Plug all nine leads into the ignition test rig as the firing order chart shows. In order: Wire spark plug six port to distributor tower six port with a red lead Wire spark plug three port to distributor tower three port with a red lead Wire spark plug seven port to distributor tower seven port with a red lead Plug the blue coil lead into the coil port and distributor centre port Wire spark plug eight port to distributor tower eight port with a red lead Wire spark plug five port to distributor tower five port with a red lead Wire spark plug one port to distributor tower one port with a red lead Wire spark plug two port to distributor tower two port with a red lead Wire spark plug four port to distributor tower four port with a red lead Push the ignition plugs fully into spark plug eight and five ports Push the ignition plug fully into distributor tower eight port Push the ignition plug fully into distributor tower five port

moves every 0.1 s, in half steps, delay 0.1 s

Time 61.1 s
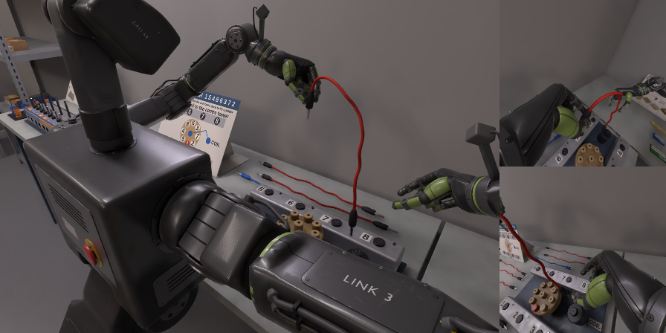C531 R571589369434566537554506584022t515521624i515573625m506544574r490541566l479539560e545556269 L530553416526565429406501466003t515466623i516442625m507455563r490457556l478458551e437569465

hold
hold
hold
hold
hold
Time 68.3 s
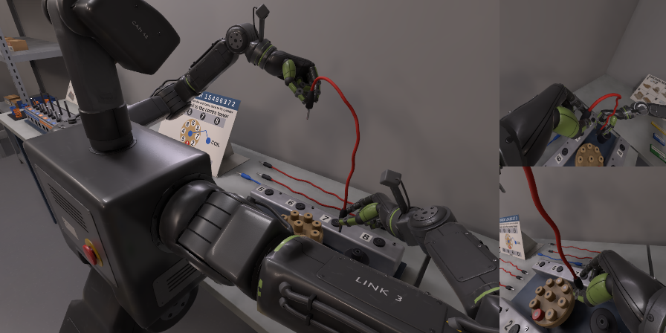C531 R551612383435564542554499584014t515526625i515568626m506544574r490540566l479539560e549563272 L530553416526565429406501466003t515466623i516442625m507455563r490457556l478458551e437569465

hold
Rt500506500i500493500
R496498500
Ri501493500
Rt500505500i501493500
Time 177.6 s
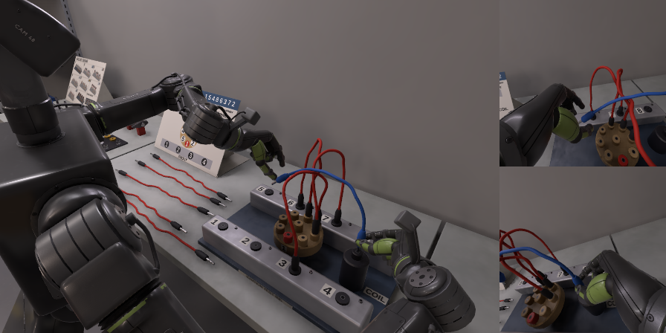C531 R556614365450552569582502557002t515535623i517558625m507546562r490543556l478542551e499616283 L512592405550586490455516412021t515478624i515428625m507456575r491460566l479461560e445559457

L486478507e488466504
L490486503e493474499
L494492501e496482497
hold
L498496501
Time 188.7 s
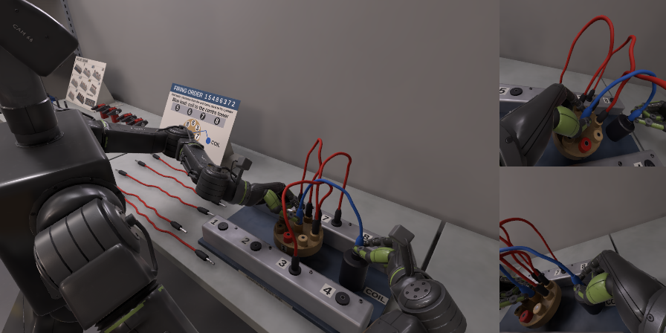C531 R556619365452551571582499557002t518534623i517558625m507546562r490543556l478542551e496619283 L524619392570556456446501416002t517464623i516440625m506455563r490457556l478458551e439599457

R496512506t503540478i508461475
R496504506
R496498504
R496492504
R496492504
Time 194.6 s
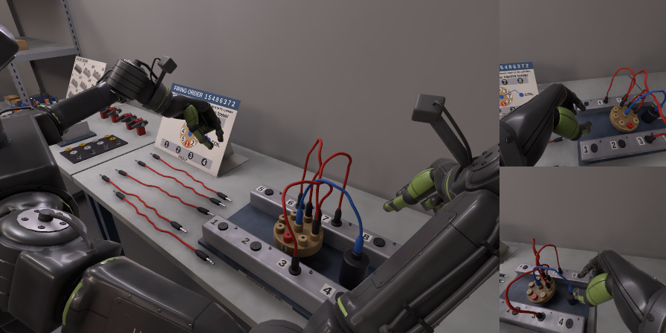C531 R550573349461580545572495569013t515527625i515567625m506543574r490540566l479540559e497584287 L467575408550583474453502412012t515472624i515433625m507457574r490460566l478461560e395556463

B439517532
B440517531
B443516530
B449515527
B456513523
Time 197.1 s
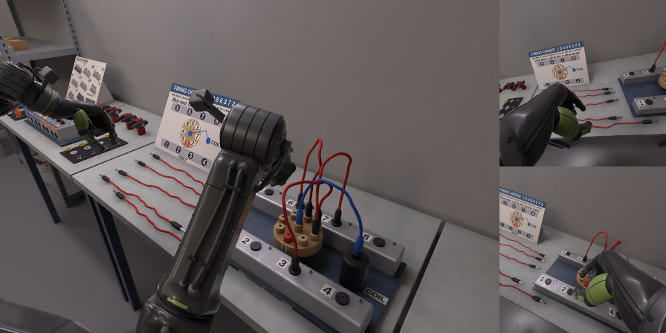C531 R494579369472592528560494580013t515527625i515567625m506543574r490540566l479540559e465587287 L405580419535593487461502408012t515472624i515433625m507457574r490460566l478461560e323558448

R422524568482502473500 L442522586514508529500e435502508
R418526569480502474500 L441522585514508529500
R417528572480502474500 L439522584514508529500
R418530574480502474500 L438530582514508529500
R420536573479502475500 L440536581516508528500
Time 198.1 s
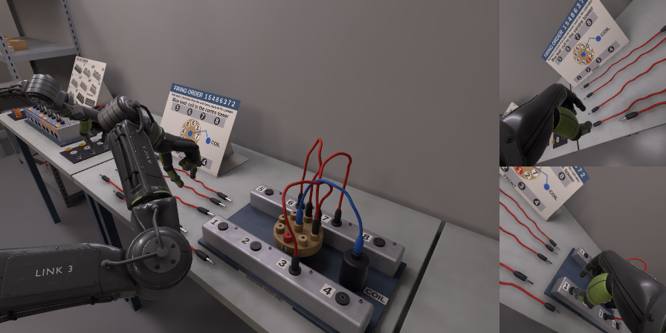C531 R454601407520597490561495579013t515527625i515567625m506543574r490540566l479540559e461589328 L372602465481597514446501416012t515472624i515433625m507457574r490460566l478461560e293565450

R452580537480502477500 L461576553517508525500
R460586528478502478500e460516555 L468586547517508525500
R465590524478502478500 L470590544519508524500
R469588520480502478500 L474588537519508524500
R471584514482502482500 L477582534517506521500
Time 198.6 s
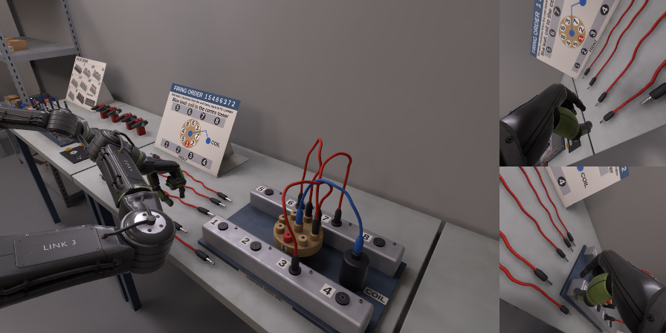C531 R442626416542585468562499579013t515527625i515567625m506543574r490540566l479540559e447595348 L361627482458585532439500421012t515472624i515433625m507457574r490460566l478461560e290574449

R476566510487502487500 L484564526512506514500e509522500
R483548506493500490500 L488544517507504510500e507510501
R490526503 L495520507504502504500
R497506499500500500500 L499504498
hold
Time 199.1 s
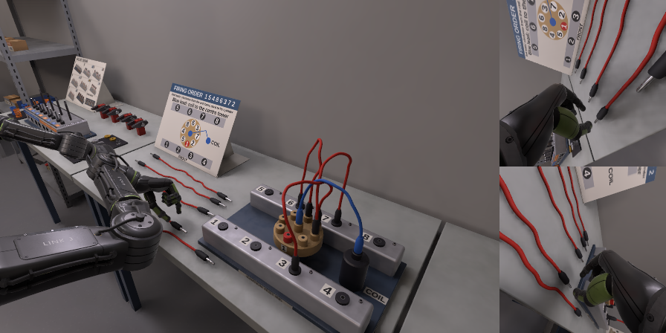C531 R438637418548579462562500578013t515527625i515567625m506543574r490540566l479540559e441600353 L358638487452579539437500423012t515472624i515433625m507457574r490460566l478461560e292577449

hold
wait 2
L503496496
L504496496
hold
hold
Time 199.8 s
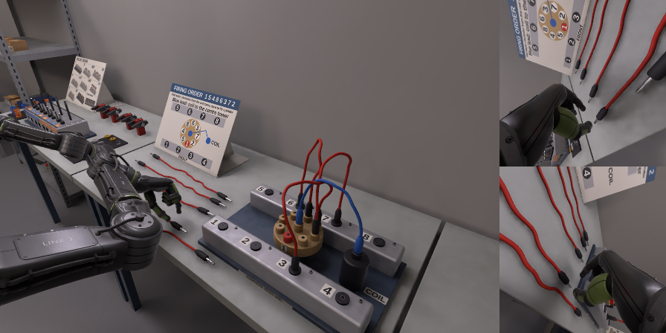C531 R438637418548579462562500578013t515527625i515567625m506543574r490540566l479540559e441600353 L358638486452579539437500423012t515472624i515433625m507457574r490460566l478461560e292577449

hold
R501506497 L500504496
R502518499500502500500 L500514496500502500500
R504532503 L502526495
R504538503500502500500 L502534495
R503536501 L500532496
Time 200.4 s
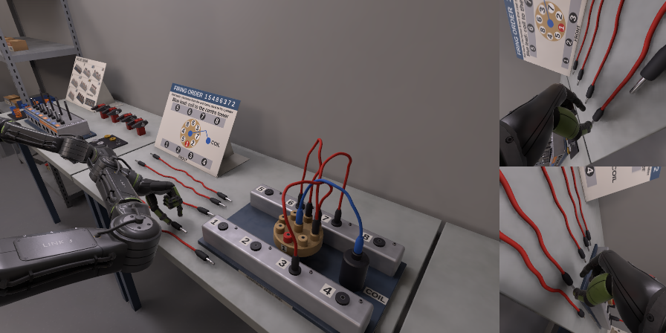C531 R439641419548579461563500578013t515527625i515567625m506543574r490540566l479540559e440602353 L359641486453579539436500423012t515472624i515433625m507457574r490460566l478461560e292579449

R500530500t500506500i500497501 L498526496t500496500i500505500
R499520498 L500518496
R500510496t500506499i500496500e498498501 L500510496t500496500i501506500
R500504496t500506500i500494500 L499502498t500496500i501506500
Rt501505500i501493500 L499500498t500496500i501506500
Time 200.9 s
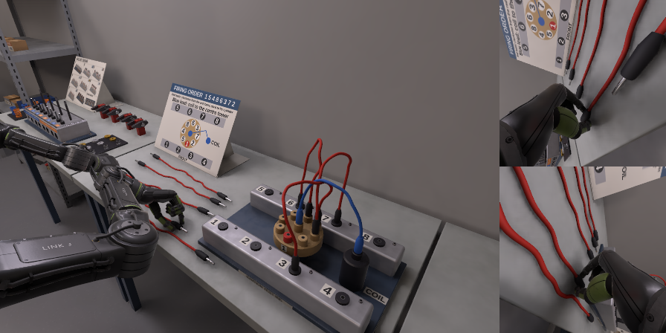C531 R439648420548579461563500577007t514532625i515565626m506543574r490540566l479540559e438604352 L359648486453579539436500423007t515469624i515438626m507457574r490460566l478461560e294582449

Rt501504500i501493500 Lt500499500i500503499
R500502496t501508497i502489496 L498498496t502483494i503518493m500500499r500500499l501499499
R500492496t503525489i505473488m500500497r500500498l500500499 L500490496t504468485i507533483m500500497r500500497l501500497
R496478497t506539479i509460477r500500497l500500497 L503474496t506458476i509541474
R495456498t506541477i508461477m500500497 L506454495t505465482i508535480m500500497r500500497l501500497
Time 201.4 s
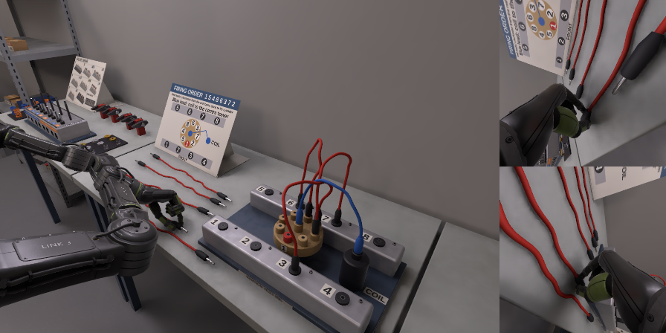C531 R439648420548579461563500577003t515535624i516561626m506544574r490540566l479540559e438604353 L359648485453579539436500423003t515466624i516441625m507457573r490460565l479461559e294581449

R495446498t505533483i506467483m500500497r500500497 L506444495t503474488i506529486m500500497r500500497l501499497
R496454500t504526489i505474489m500500497r500500497l501501498 L505452493t502482493i504522491m500500497
R498466501t503520492i503479492m500500497l501501498 L504466494t502483493i504521491m500500497r500500497l500500498
Ri504479492m500500497r500500497l501501498 L501482497m500500497r500499497l500500498
R501494497m500500497r500500497l500500498
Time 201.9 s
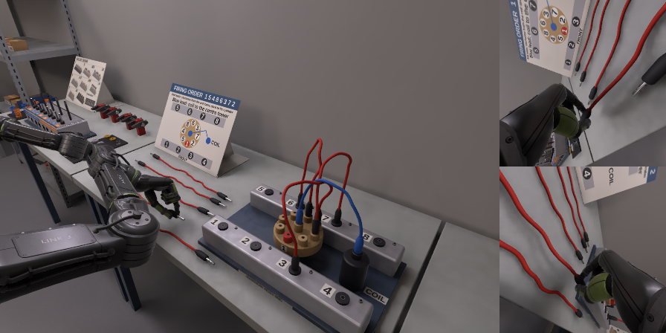C531 R438637420547579461563500577002t514536624i515561626m506544569r490540561l479541554e439599354 L360636485453579539436500423003t515467623i517441625m507456568r490460560l479460554e293577449

L501496497t502481494i502520492m500500497r500499497l500499498
Ri503478491m500500497r500501497l500500498
hold
Lt504480493i504519492m500499498r500499499l500499499
Rt504520492m500501498r499501499l500501499
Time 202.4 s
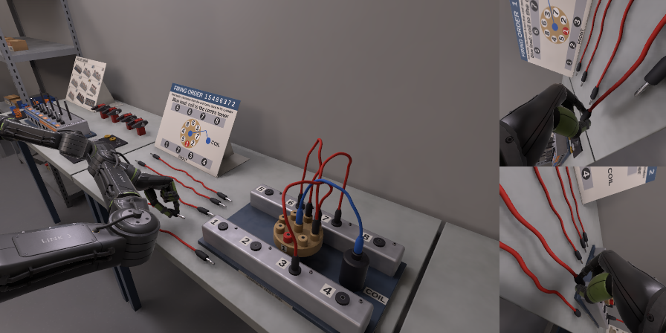C531 R438637420547579461563500577002t514536624i518561626m507544565r491541557l479541552e439599354 L360636485453579539436500423003t514467624i516441625m507456565r490459557l479459552e293577450

hold
Lr499498499
Rt504521492r500502499
hold
hold
R502484499501500502500 L499484494499500498500
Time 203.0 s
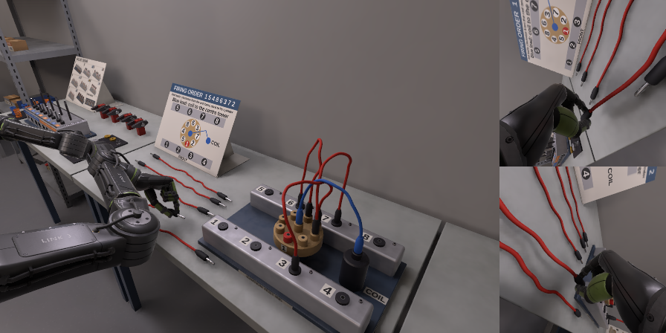C531 R438637420547579461563500577002t515536624i518561626m507545563r490543556l478542551e439599354 L360636485453579539436500423004t515467624i519441626m507455563r490457556l478459551e293577450

R507468501504498504500 L499468489498498496500e494482501
R512446501508498507500t505521492 L501444484496494491500t505480493
R516428501512498510500e525466492 L505424478493492486500
R520412504516496514500e533444490 L507408474491492482500
R520406504518496518500e540428482 L505402473488490481500t505478491i500522490
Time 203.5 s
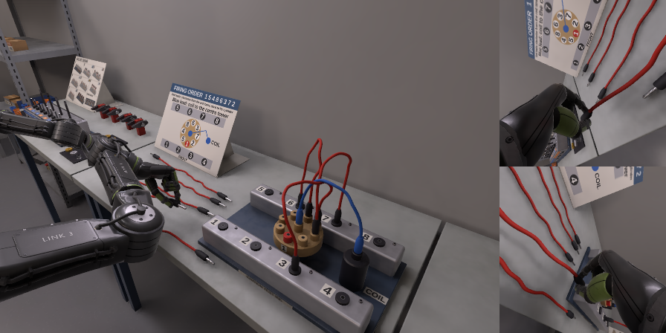C531 R440626421544583466562499578002t515535624i518561626m507545563r490543556l478542551e443594353 L360625482457583535439502421004t516467624i519441626m507455563r490457556l478459551e290573449

R521400503516496519500e536426482 L506400472488490479500
R523400502516496519500e527444482 L509402469488490479500t506474489i499526487
R526404503516496519500e522458480 L514402464489490478500t508476490i493526486
R530406501516496519500 L518402460489490478500t511477490i494527485
R533410495516496519500 L524404455490490480500t514471487i503530484
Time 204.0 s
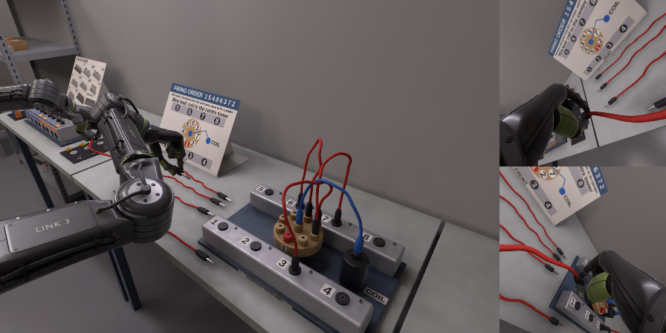C531 R446600424529594481559497580002t516535624i518561626m507545563r490543556l478542551e452578348 L363599474473594522447504415002t512465623i519441625m507455563r490457556l478459551e287563449

R539416489516498519500 L530408452490490480500t511465483i506531483
R546422484516498519500t505521492 L538414450490490480500t506461479i507534481
R548428481516496519500 L545424447492490479500t500464481i507533481e544458498
R551436477516496519500 L551432441492490479500t494470486i506530484m500499499e541444493
R556442474515496517500 L554436438492490479500t490480492i505524489l500499499e538432486
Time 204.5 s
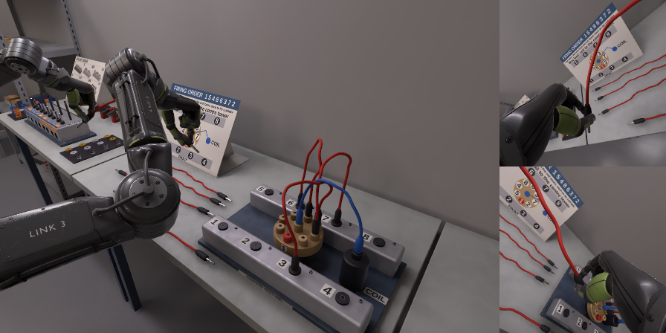C531 R458577422510599498557496582003t518535624i518561626m507545563r490543556l478542551e458570339 L375574459492599511457507410000t529463622i516442625m507455563r490457556l478459551e298550448

R561446474513496518500 L557442434492492479500t487486495i503519492e543438483
R561450474513496518500 L558448433492492479500e546442480
R557456476513498518500 L556452437492492479500e544452481
R551460477512498516500 L550456444495492480500t495479492i504521491l501500501e547466483
R537470484508498512500 L538468459496494487500t499479492i504520491e534470483
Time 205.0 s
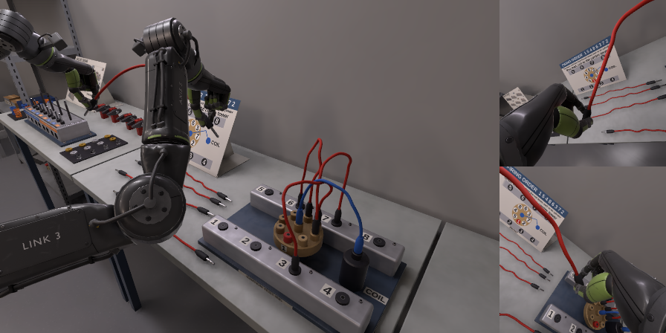C531 R474563416492599511555495583003t518535624i518561626m507545563r490543556l478542551e462566332 L391559441511599504466507406004t517467624i516441625m507454562r489456555l478458550e310535443

R524478490505498506500 L523478473497496490500t501480493i504519492e516470483
R509488496 L509488487e506482490
Lt501481493
R496498500500500500500
Lt502481493
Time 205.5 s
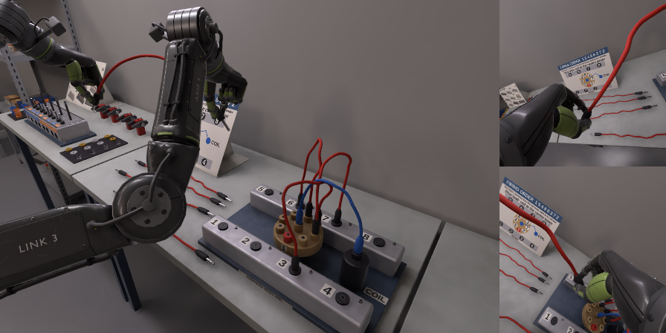C531 R478560414488598514554495584003t518535624i518561626m507545563r490543556l478542551e462565331 L396556436517599503469508405004t515467624i519441625m507454562r489456556l478458551e312531441

hold
hold
R495496498
L495498498t504481493
hold
hold
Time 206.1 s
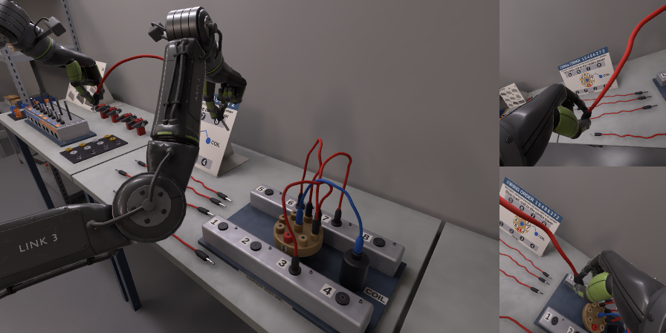C531 R478560414488598514554495584003t518535624i518561626m507545563r490543556l478542551e462565331 L396556437517599503469508405004t515467624i519441625m507454562r489456556l478458551e312531441

hold
hold
Lt505481493 B502499499
B508498495
B517496490
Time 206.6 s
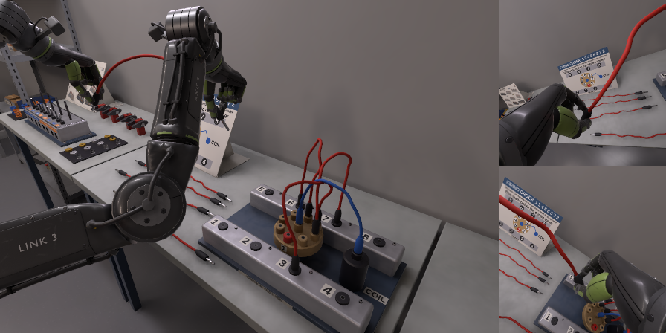C531 R478559414488598514555495584003t518535624i518561626m507545563r490543556l478542551e462565331 L396556437517599503469508405004t516467624i519441625m507454562r489456556l478458551e312531441

Rt501521492 B526493485
B533490481
B540488477
B546486474
B549485472
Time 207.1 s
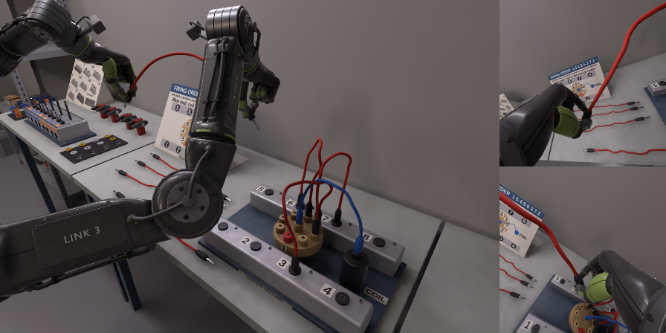C531 R503560414489598515561495579003t517535624i518561626m507545563r490543556l478542551e480565333 L423556443517599501461508408004t518467624i519441625m507454562r489456556l478458551e340531454

R498498496 B550485471
B551485471
B550485471
B547486473
B543487475
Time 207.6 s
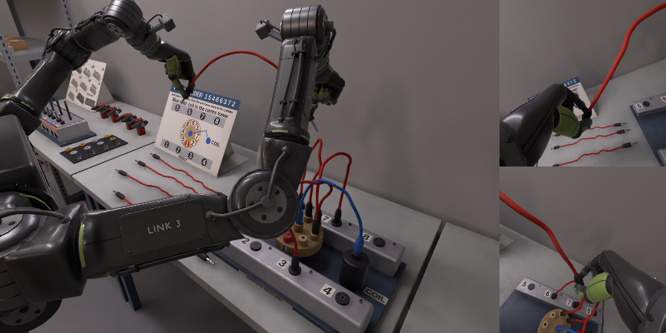C531 R536560411491598516570495572003t517535624i518561626m507545563r490543556l478542551e504565332 L460556448517599499451508413004t518467624i519441625m507454562r489456556l478458551e378531468

B538489478
B530491483
R492494497500500500500 B523493487
Lt504480493 B514496492
hold
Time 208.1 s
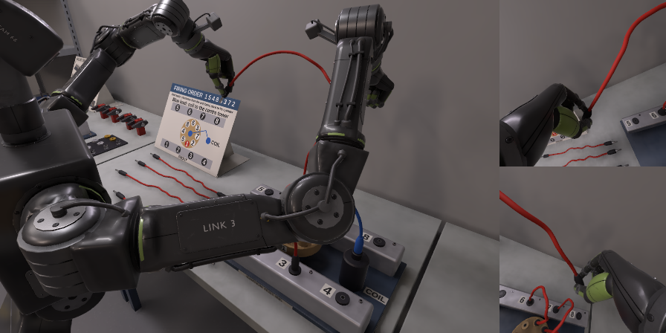C531 R555560407491598517574495567003t517535624i518561626m507545563r490543556l478542551e518565330 L481556449517599498446508416004t518467624i519441625m507454562r489456556l478458551e400531474

hold
hold
hold
hold
hold
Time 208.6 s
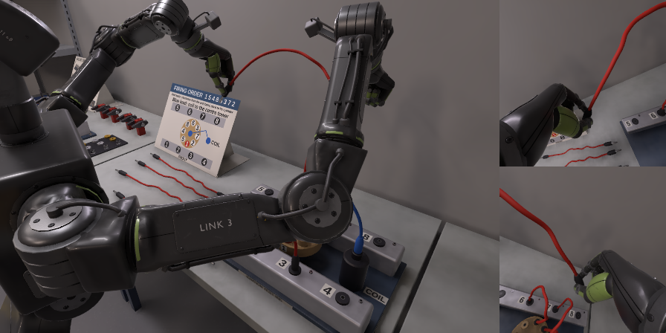C531 R553559407491598517574495567003t517535624i518561626m507545563r490543556l478542551e517564331 L480556449517599498446508416004t519467624i519441625m507454562r489456556l478458551e400531474

hold
hold
hold
hold
hold
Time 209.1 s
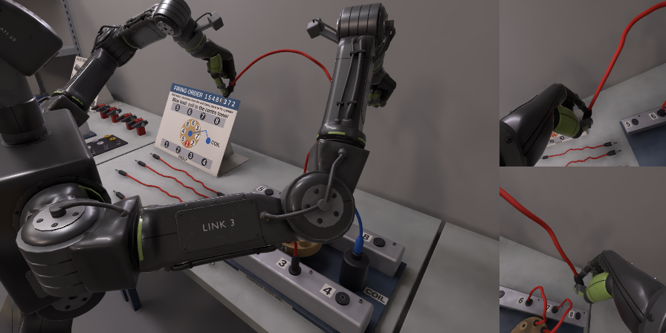C531 R554559407491598517574495567003t517535624i518561626m507545563r490543556l478542551e518564331 L480556449517599498446508416004t519467624i519441625m507454562r489456556l478458551e400531474

hold
R506498490503500501500 L509498487498500496500
R515498477504502504500 L521498470496500493500
R529500459509502509500 L539496447493498490500
R541500447515502513500 L555498431491498487500
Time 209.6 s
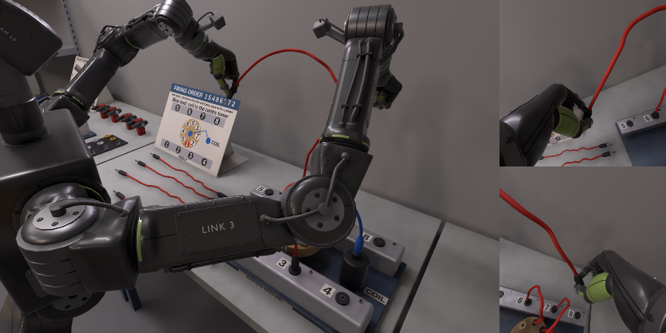C531 R556560404489598519574495567003t517535624i518561626m507545563r490543556l478542551e518565329 L484556445520598496447508416004t519467624i519441625m507454562r489456556l478458551e402531473

R550504438516504514500 L563500420492498484500
R551508437516504514500 L565502419489498483500t502476490i501524489m500501501e561492456
R549512440516504514500 L565508419488496481500t502478492i501522491
R544520445516504514500 L561516421488496481500t502474489i502526488
R539538452516504514500 L558534427488498481500t502470486i506528486
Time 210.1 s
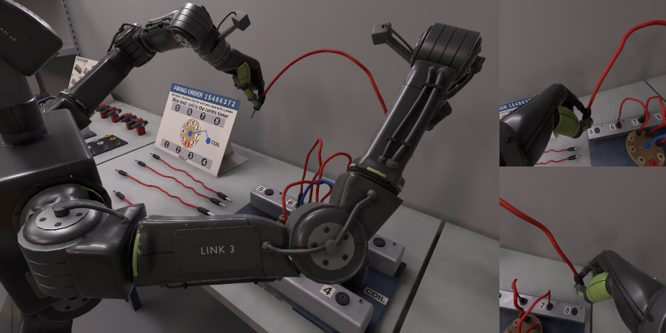C531 R570562388477591534577496564003t517535624i518561626m507545563r490543556l478542551e519568320 L503557423535593488450508414003t520467624i516441625m507455563r489456556l478458551e419529462

R533558459516504514500 L553552436488498481500t502467484i507532483
R521578470518504514500 L544572449488498479500t502464481i508536479e544538481
R510592479519504515500 L537586462488498479500t501465482
R499598489519504515500 L526596472488498479500t500464481
R490602498519504515500 L519600480488496479500t500465482m500499500
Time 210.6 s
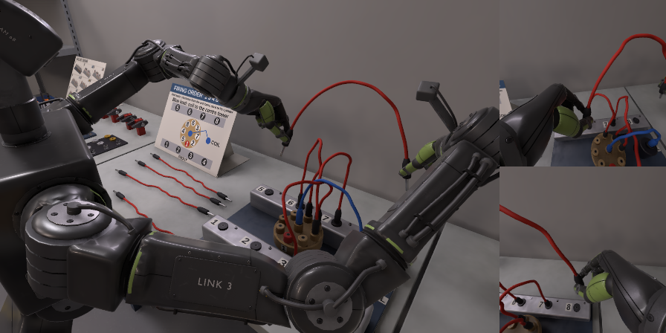C531 R577582380466580550580497560003t517535624i518561626m507545563r490543556l478542551e517582311 L517576407551583479454506412002t521465623i516441625m507455563r489456556l478458551e433538455

R487606504517504516500 L513602485488496479500t499469485i507532482m500499499e522566505
R486606507517502516500e477564485 L510600488488498481500t497477490i505526488r500500499l500500499
R487594509515502513500 L507588492490498485500t496483494i504520492e519588502
R491578504511502508500 L504576494494498487500e513600505
R493552504504500504500 L501556497496498493500e506584504
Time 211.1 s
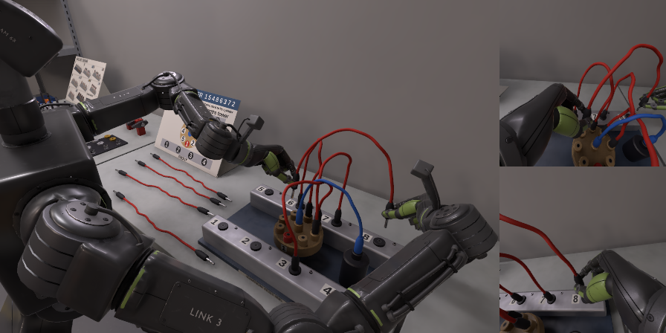C531 R574612381457565563582499557003t517535624i518561626m507545563r490543556l478542551e510603305 L522604403565570473457505410004t518467624i519441626m507454562r490456555l478458550e439564457

R496530502502500504500 L498534501e504550500
R496514502 L498514501
R496504500 Lt504481493m500500501r500500501l501501501
hold
hold
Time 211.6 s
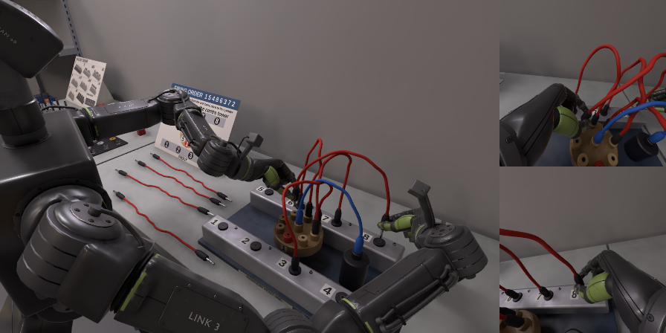C531 R574617381456563563582500557003t517535624i518561626m507545563r490543556l478542551e509605305 L522609403566570472458505410004t515467624i520441626m507454562r490457555l478458550e440570457

hold
hold
R495496503 L496496502t505481493
L497496504
R496496502
L496498502
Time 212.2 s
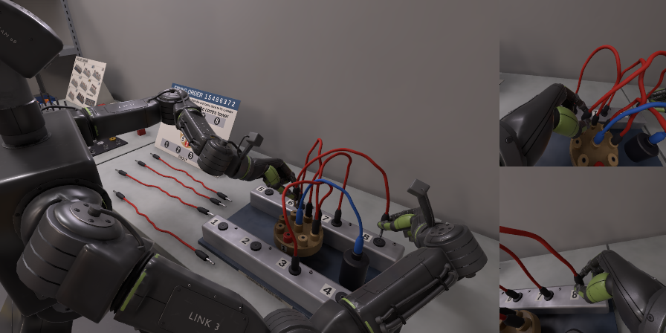C531 R574616382456564563582500557003t517535624i518561626m507545563r490543556l478542551e509605306 L523609403566570473458505410004t516467624i520441626m507454563r490457556l478459551e439570457

hold
Lt505480493
hold
R496498502 L496498502497500499500
L496498502496500500500
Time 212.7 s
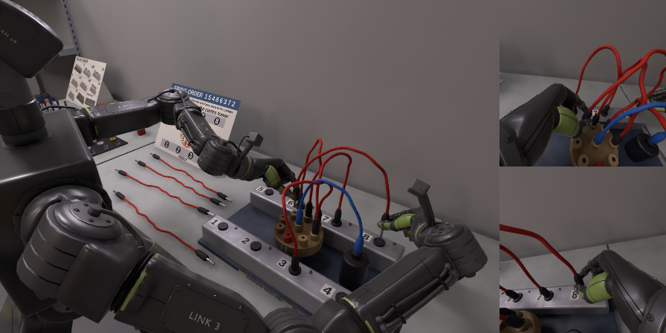C531 R574616382456564563582500557003t517535624i518561626m507545563r490543556l478542551e509605306 L522609403566570472458504410004t518467624i520441626m507454563r490457556l478459551e439570457

R497500504 L497500504492500502500
R497502504 L497502504487500502500
R497504504 L497502504485500501500
R498504501 L496502502485500501500
L496502502487500502500
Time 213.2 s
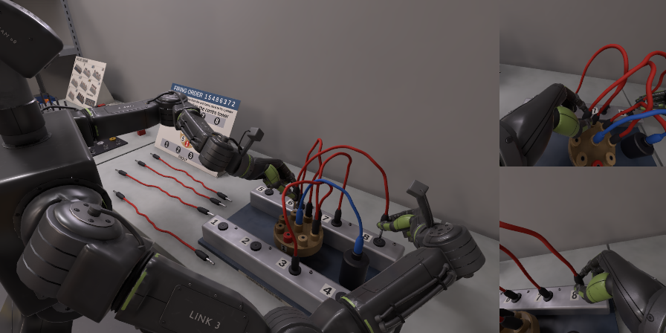C531 R574618383456564563582500557003t517535624i518561626m507545563r490543556l478542551e509606307 L522610404565567464458493410004t518467624i520441626m507454563r490457556l478459551e437573460

R496500500 L496502502489500501500
hold
L496500502
R498496501
hold
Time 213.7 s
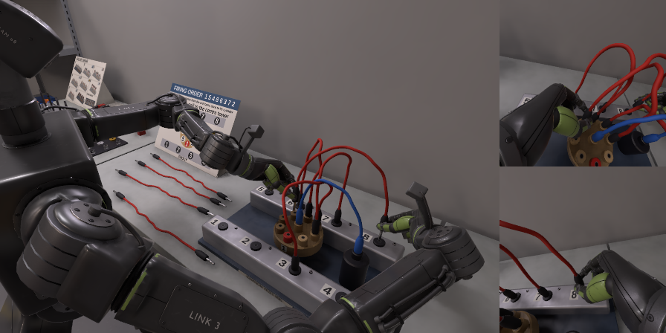C531 R574618383456564563582500557003t517535624i518561626m507545563r490543556l478542551e509606307 L522611404565565461458489410004t518467624i520441626m507454563r490457556l478459551e436575461

hold
L497498499502500499500
R496496500501500497500 L497498499505500497500t504480493
Rt504521492 L497500499509500496500
R497494499502500499500 L496500500511500495500e503508496
R497494499 L496500500511500495500e504514494
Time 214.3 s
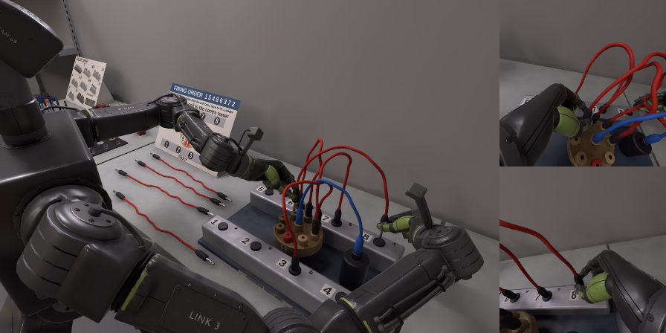C531 R574618383456564564582499557003t517535624i518561626m507545563r490543556l478542551e509606306 L523611404566566464458493410004t519467624i520441626m507454563r490457556l478459551e437575460

L497500499507500496500e505518491
L497498499504500498500e501512497
L496498502502500499500
hold
hold
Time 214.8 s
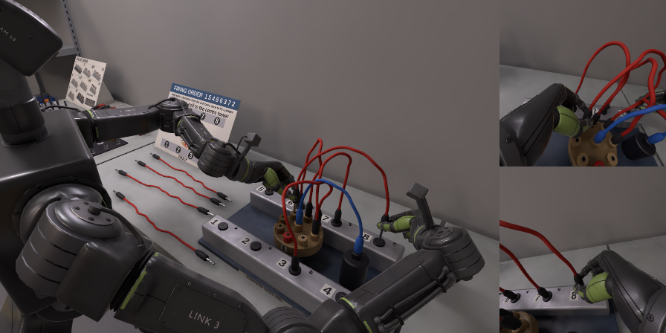C531 R574618382456563564582498557003t518535624i518561626m507545563r490543556l478542551e509606306 L522611404568566467457499410004t520467624i520441626m507454563r490457556l478459551e437578460

hold
R497496499
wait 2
R496498500
L497498504
R495500498 L497502504
R495504498t502521492 L498504501
R495510498 L498508501
